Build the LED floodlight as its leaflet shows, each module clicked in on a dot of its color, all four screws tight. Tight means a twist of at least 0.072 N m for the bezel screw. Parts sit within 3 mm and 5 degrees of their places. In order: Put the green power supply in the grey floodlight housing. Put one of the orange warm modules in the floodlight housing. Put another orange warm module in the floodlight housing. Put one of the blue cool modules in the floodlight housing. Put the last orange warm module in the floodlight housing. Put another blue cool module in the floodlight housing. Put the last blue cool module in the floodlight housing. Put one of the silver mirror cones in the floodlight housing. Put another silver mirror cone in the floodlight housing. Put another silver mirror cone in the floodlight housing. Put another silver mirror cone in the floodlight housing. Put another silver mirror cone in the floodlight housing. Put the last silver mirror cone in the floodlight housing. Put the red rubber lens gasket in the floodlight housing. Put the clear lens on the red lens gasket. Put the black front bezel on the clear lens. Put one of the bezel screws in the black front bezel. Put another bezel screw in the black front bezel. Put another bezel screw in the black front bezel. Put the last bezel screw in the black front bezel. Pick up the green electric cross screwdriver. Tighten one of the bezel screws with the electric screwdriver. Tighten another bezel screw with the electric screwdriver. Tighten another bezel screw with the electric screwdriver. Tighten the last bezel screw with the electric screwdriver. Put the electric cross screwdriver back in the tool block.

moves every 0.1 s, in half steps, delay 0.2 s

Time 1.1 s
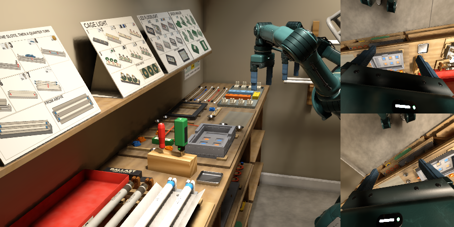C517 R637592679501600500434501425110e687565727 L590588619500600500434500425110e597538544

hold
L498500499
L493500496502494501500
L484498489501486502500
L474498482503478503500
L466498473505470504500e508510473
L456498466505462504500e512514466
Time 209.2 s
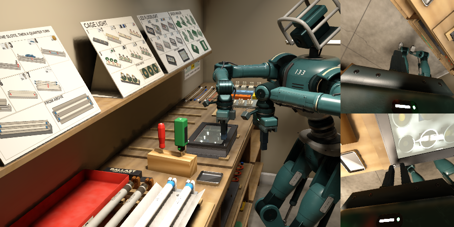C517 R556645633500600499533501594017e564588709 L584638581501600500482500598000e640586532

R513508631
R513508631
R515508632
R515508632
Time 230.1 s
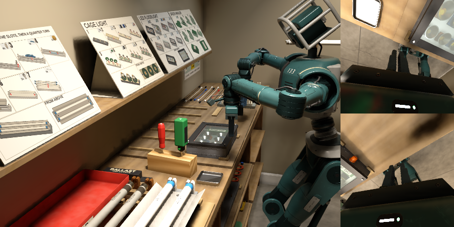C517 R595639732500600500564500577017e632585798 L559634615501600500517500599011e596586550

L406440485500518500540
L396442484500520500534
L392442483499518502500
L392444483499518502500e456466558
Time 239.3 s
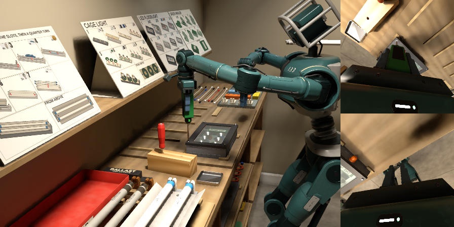C517 R596639732500600500564500577017e632584798 L516615642500600500481500598042e568575590

hold
hold
L498518501
hold
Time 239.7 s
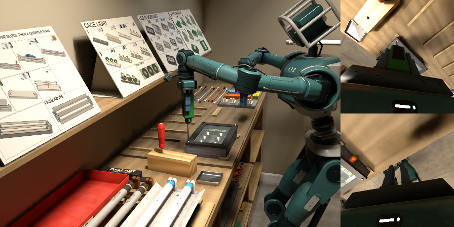C517 R596639732500600500564500577017e632584798 L516615642499600500479500598042e568575590

L498516501
L498512499500500500500
L500506500500494500500
L500500500500492500500
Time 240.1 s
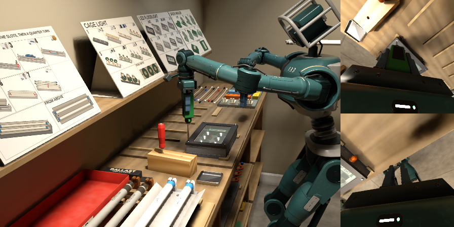C517 R596639732500600500564500577017e632584798 L516615642500600500479500598042e568575590

L500496500500490500500
L500488500
L500478500
L500470500
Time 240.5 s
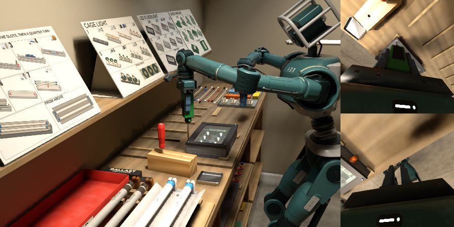C517 R595639732500600500564500577017e632584798 L515614642500600500473500596042e568575590

L501462502
L503440505
L504422514e506452529
L516422544500496500500e507442546
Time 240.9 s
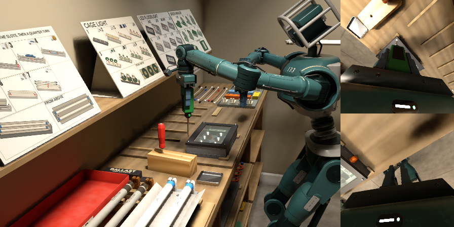C517 R595639732500600500564500577017e632584798 L516607642500600500473500596042e568572591

L531436580500494500500e509444561
L538462603498492499500e508458571
L542484612500490500500e503474574
L543496615500492500500
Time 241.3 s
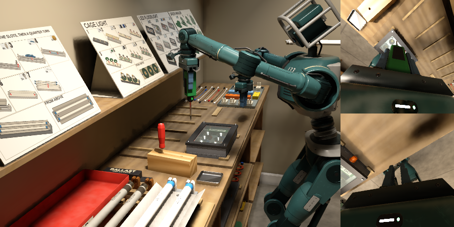C517 R595639732500600500564500577017e632584798 L520592654500600500470500596042e570561601

L543498617500492500500
L545498617502492501500
L545502615502490501500
L542518606500490500500
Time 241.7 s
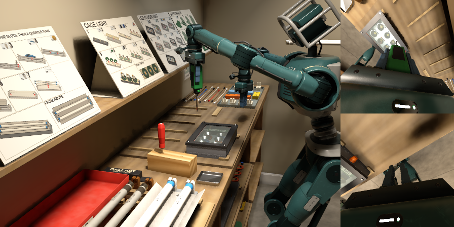C517 R595639732500600500564500577017e632584798 L529592680500600499464501593042e571557619

L536538596500492500500
L525558570
L517566542
L508558521500498500500
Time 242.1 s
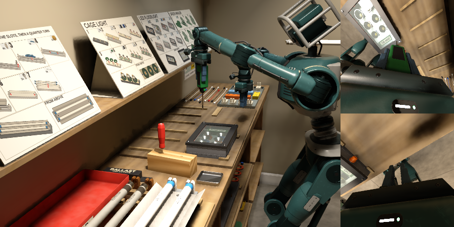C517 R595639732500600500564500577017e632584798 L538597702500600499458501591042e574559638

L504538507
L501518502
L500504500
L501498498
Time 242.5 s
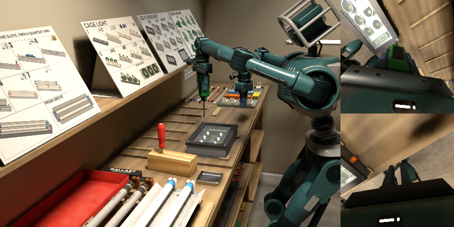C517 R595639732500600500564500577017e632584798 L540609706500600499457501590042e573564641

hold
hold
hold
L500506500
L501514498502500501500
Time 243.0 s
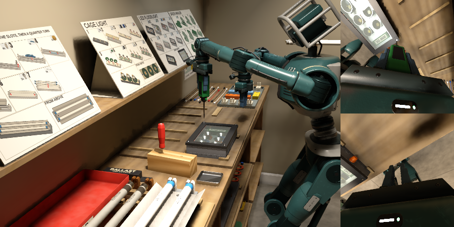C517 R595639732500600500564500577017e632584798 L539609706500600499457501590042e573565640

L501518498
L501516498
L502516501
L500514500
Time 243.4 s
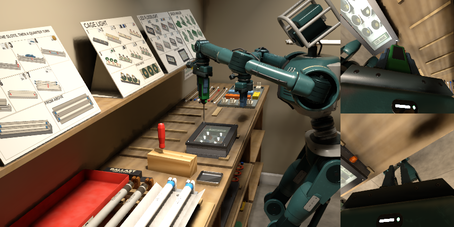C517 R595639732500600500564500577017e632584798 L539612706500600500457500590042e572566639

L500516500
L500522500
hold
L499522502498502499500
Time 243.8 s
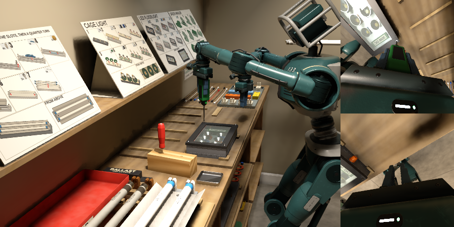C517 R596639732500600500564500577017e632584798 L540614706499600500457499590042e571567638

hold
hold
L500522500
hold
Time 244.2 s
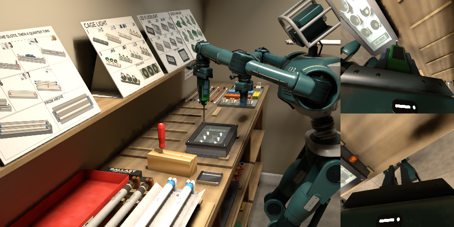C517 R596639732500600500564500577017e632584798 L540614706499600500457499590042e571567638

hold
hold
L499518502
hold
